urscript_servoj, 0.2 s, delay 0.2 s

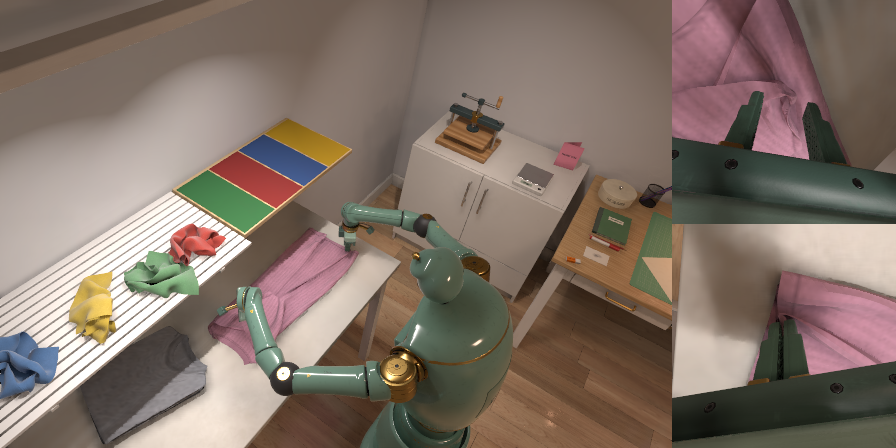R joints 89 36 -77 67 112 -108 -153, 632 -283 808, 0 0 -100, -61 79 0, 2. L joints 89 39 -72 72 94 -77 104, 718 251 870, 45 -20 -87, 66 -58 48, 41. Torso joints 215. Base. Camera -63 903 2302, 39 -60 -70, -79 -60 8
servoj([1.5539, 0.6257, -1.3483, 1.1651, 1.9563, -1.8823, -2.6776]) # right
rq_move(250) # right
servoj([1.5554, 0.6755, -1.2520, 1.2498, 1.6481, -1.3398, 1.8086]) # left
rq_move(160) # left
set_torso([0.215])
set_base([0.000, 0.000, 0.0000])

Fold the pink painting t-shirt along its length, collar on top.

servoj([1.5522, 0.6257, -1.3480, 1.1650, 1.9541, -1.8805, -2.6801]) # right
rq_move(255) # right
servoj([1.5668, 0.6634, -1.2607, 1.2515, 1.6308, -1.3820, 1.5794]) # left
